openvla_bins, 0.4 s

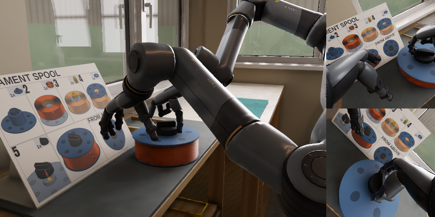R 5 56 915, 1 97 23, -97 -5 23, 61, tips 17 4 124, 27 81 124, 6 81 124, -14 43 56. L -72 57 749, 17 86 47, 84 12 -53, 96, tips 17 13 122, 29 -106 123, 6 -107 125, -18 -107 121. Camera 361, -1 -97 -23

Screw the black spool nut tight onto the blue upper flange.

129 128 129 128 182 141 122 128 128 128 128 128 128 128 128 128 128 128 128 128 128 128 128 128 128 255 128 128 128 128 128 128 128 128 128 128 128 128
